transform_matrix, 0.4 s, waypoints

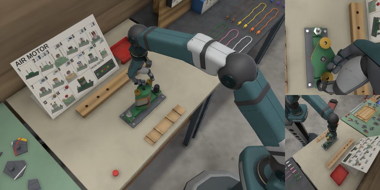R 472 -396 167, -60 -1 -80, 80 1 -60, 28, tips 15 25 124, 21 68 125, 4 69 125. Base. Camera 514 238 964, -2 -58 -82, -100 3 0
matrix: -0.014 0.799 -0.602 0.472 1.000 0.011 -0.008 -0.396 0.000 -0.602 -0.799 0.167; gripper: 0.028; thumb: 0.015 0.025 0.124; index: 0.021 0.068 0.125; middle: 0.004 0.069 0.125
base: 0.000 0.000 0.000

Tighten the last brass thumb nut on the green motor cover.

matrix: -0.242 0.775 -0.584 0.470 0.970 0.193 -0.146 -0.395 0.000 -0.602 -0.799 0.167; gripper: 0.016; thumb: 0.015 0.032 0.124; index: 0.021 0.062 0.125; middle: 0.004 0.062 0.125
